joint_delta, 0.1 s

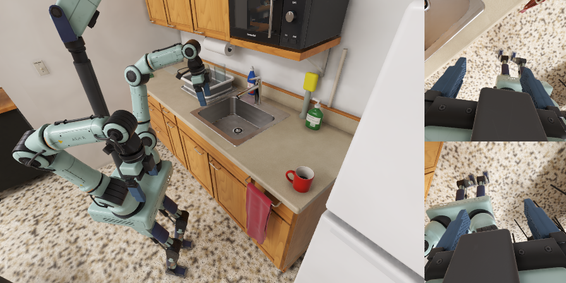R joints 7 -23 16 101 -15 98 4, 191 -247 1201, 0 0 -100, 0 -100 0, 94. L joints 23 -10 32 81 -16 95 2, 294 250 1237, 14 0 -99, -2 -100 0, 94. Torso joints 321. Camera 510 -637 1706, -18 76 -63, 98 15 -10

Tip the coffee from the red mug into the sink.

R500501500499500500500500 L481551535561459342571500
